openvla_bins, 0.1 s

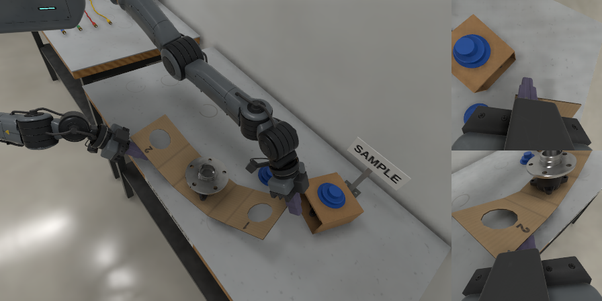R -243 14 817, 74 37 57, 7 79 -61, 0. L 178 150 684, 31 82 48, -62 56 -56, 0. Base. Camera 710, 14 -61 -78

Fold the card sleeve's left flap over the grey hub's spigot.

128 128 128 128 128 128 0 125 125 128 131 124 132 0 128 128 128
